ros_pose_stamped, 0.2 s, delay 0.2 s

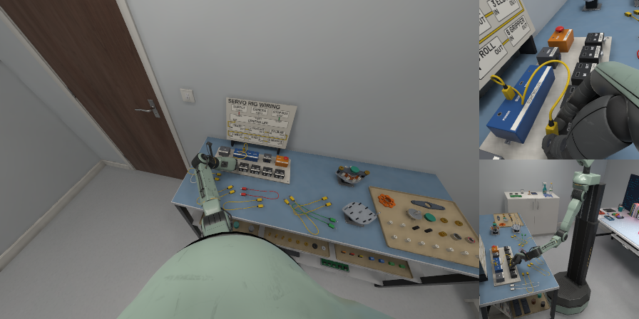R 762 -40 71, 67 -16 -73, -33 -94 -10, 1, tips 24 44 148, 21 74 151, 8 55 75, -14 52 67. Base. Head -8 50. Camera 107 -10 854, 64 -9 -76, -13 -99 0
pose: {position: {x: 0.7625, y: -0.0403, z: 0.0711}, orientation: {x: 0.913, y: -0.172, z: 0.370, w: 0.015}}
gripper: {position: 0.0014}
thumb: {thumb_x: 0.0237, thumb_y: 0.0437, thumb_z: 0.1481}
index: {index_x: 0.0208, index_y: 0.0739, index_z: 0.1510}
middle: {middle_x: 0.0085, middle_y: 0.0545, middle_z: 0.0750}
ring: {ring_x: -0.0136, ring_y: 0.0515, ring_z: 0.0674}
base: {forward: 0.0000, left: 0.0000, turn_left: 0.000}
head: {pan: -0.133, tilt: 0.869}

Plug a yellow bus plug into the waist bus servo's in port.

pose: {position: {x: 0.7637, y: -0.0377, z: 0.0666}, orientation: {x: 0.919, y: -0.147, z: 0.357, w: 0.078}}
gripper: {position: 0.0000}
thumb: {thumb_x: 0.0240, thumb_y: 0.0521, thumb_z: 0.1457}
index: {index_x: 0.0218, index_y: 0.0643, index_z: 0.1482}
middle: {middle_x: 0.0085, middle_y: 0.0545, middle_z: 0.0760}
ring: {ring_x: -0.0136, ring_y: 0.0515, ring_z: 0.0675}
head: {pan: -0.131, tilt: 0.869}
